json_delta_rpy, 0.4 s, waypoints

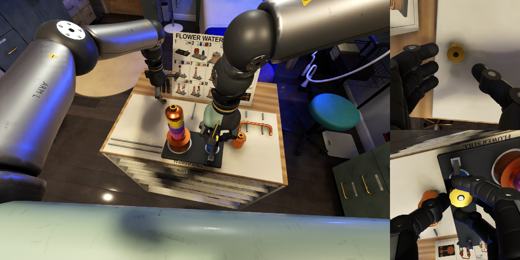R 377 -53 1079, 0 1 -100, 26 96 1, 22, tips 0 -14 144, 23 6 143, 0 26 148, -23 3 142. L 691 190 929, 0 0 -100, -100 8 0, 40, tips 0 30 145, 23 -28 147, 0 -28 146, -23 -28 147. Base. Head 3 58. Camera 125 3 1516, 53 2 -85, 5 -100 0

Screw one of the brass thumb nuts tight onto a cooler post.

{"right": {"position": {"x": 2.2, "y": -1.1, "z": -0.5}, "rotation": {"roll": -0.1, "pitch": 0.1, "yaw": -0.1}, "grip": 0.22, "thumb": {"thumb_x": 0.0, "thumb_y": -4.2, "thumb_z": 0.1}, "index": {"index_x": 0.0, "index_y": 5.0, "index_z": 0.9}, "middle": {"middle_x": 0.0, "middle_y": 3.9, "middle_z": -0.1}, "ring": {"ring_x": 0.0, "ring_y": 4.6, "ring_z": 1.0}}, "left": {"position": {"x": 0.8, "y": -0.8, "z": -33.4}, "rotation": {"roll": 0.1, "pitch": 0.0, "yaw": 0.0}, "grip": 0.26, "thumb": {"thumb_x": 0.0, "thumb_y": -5.0, "thumb_z": 0.0}, "index": {"index_x": 0.0, "index_y": 5.0, "index_z": 0.0}, "middle": {"middle_x": 0.0, "middle_y": 5.0, "middle_z": 0.0}, "ring": {"ring_x": 0.0, "ring_y": 5.0, "ring_z": 0.0}}}
